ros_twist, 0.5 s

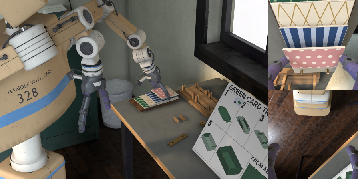R 283 22 313, 0 0 -100, 0 100 0, 126, tips 0 -74 146, 0 74 147. L 185 714 40, 24 35 -90, -83 56 -1, 94, tips 0 57 146, 0 -53 147. Base. Camera 951 -944 1015, -43 78 -46, 88 47 -2

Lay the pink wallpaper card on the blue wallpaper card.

right_twist: {linear: {x: 0.000, y: 0.000, z: 0.000}, angular: {x: 0.00, y: 0.00, z: 0.00}}
right_gripper: {position: 0.126}
right_thumb: {thumb_x: 0.000, thumb_y: 0.000, thumb_z: 0.000}
right_index: {index_x: 0.000, index_y: 0.000, index_z: 0.000}
left_twist: {linear: {x: -0.001, y: 0.001, z: -0.007}, angular: {x: 0.00, y: 0.00, z: 0.00}}
left_gripper: {position: 0.079}
left_thumb: {thumb_x: 0.000, thumb_y: 0.000, thumb_z: 0.000}
left_index: {index_x: 0.000, index_y: 0.000, index_z: 0.000}
cmd_vel: {linear: {x: 0.000, y: 0.000}, angular: {z: 0.000}}
